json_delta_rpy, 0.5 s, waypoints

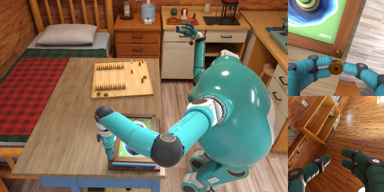R 380 -382 1189, 40 73 56, -88 12 47, 20, tips 0 -20 145, 12 18 147, -12 18 147. L 387 447 922, -1 0 -100, -59 80 1, 17, tips 0 19 130, 12 -14 131, -12 -15 131. Base. Camera -21 974 1765, 34 -71 -62, -90 -43 0

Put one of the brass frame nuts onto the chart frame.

{"right": {"position": {"x": 0.1, "y": 0.0, "z": 0.0}, "index": {"index_x": 0.0, "index_y": 0.1, "index_z": 0.0}, "middle": {"middle_x": 0.0, "middle_y": 0.5, "middle_z": 0.0}}, "left": {"position": {"x": -11.1, "y": -7.1, "z": -2.4}, "grip": 0.01, "thumb": {"thumb_x": 0.0, "thumb_y": -3.4, "thumb_z": -1.4}, "index": {"index_x": 0.0, "index_y": 2.1, "index_z": -0.9}, "middle": {"middle_x": 0.0, "middle_y": 4.8, "middle_z": -1.9}}, "base": {"forward": 0.1, "left": -0.1, "turn_left": 0.0}}
